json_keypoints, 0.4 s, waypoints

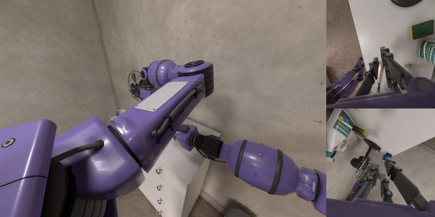R 474 349 153, 15 94 -29, -96 6 -29, 13. L 504 526 178, 0 0 -100, 100 9 0, 13. Camera 101 61 547, 65 58 -49, 67 -74 0
{"right": {"points": [456.4, 235.9, 188.0, 490.3, 348.2, 157.6, 458.6, 350.2, 148.1]}, "left": {"points": [503.8, 526.2, 297.6, 520.2, 527.4, 177.6, 487.1, 524.2, 177.6]}}

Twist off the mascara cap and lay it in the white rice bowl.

{"right": {"points": [461.5, 185.1, 191.1, 488.5, 296.8, 154.1, 461.8, 299.5, 152.4]}, "left": {"points": [503.0, 528.0, 297.7, 516.3, 530.5, 177.7, 489.5, 528.0, 177.7]}}
